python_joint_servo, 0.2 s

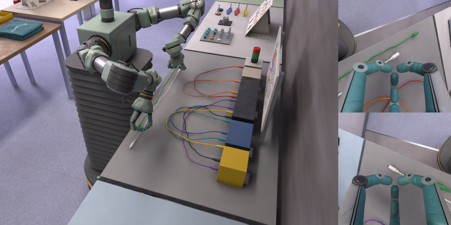R joints 108 42 -132 140 125 -118 54, 301 -341 61, -10 -58 -81, 14 80 -59, 13, tips 0 -14 133, 12 7 133, -12 8 132. L joints 105 29 -127 139 129 -115 60, 305 274 61, -6 59 -81, -9 80 59, 13, tips 0 14 132, 12 -7 133, -12 -7 133. Torso joints 351. Base. Camera 733 -1167 896, -25 74 -62, 95 32 1
right.servo_j([1.889, 0.739, -2.301, 2.439, 2.176, -2.058, 0.945])
right.gripper.move(0.013)
right.move_thumb(0.000, -0.014, 0.133)
right.move_index(0.012, 0.007, 0.133)
right.move_middle(-0.012, 0.008, 0.132)
left.servo_j([1.839, 0.502, -2.213, 2.420, 2.254, -2.015, 1.055])
left.gripper.move(0.013)
left.move_thumb(0.000, 0.014, 0.132)
left.move_index(0.012, -0.007, 0.133)
left.move_middle(-0.012, -0.007, 0.133)
torso.move(0.351)
base.move(0.000, 0.000, 0.000)

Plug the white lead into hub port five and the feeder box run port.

right.servo_j([1.879, 0.757, -2.308, 2.439, 2.157, -2.063, 0.940])
right.gripper.move(0.014)
right.move_thumb(0.000, -0.016, 0.133)
right.move_index(0.014, 0.008, 0.133)
right.move_middle(-0.014, 0.008, 0.132)
left.servo_j([1.828, 0.514, -2.221, 2.423, 2.236, -2.018, 1.056])
left.gripper.move(0.014)
left.move_thumb(0.000, 0.016, 0.132)
left.move_index(0.013, -0.007, 0.132)
left.move_middle(-0.014, -0.008, 0.133)
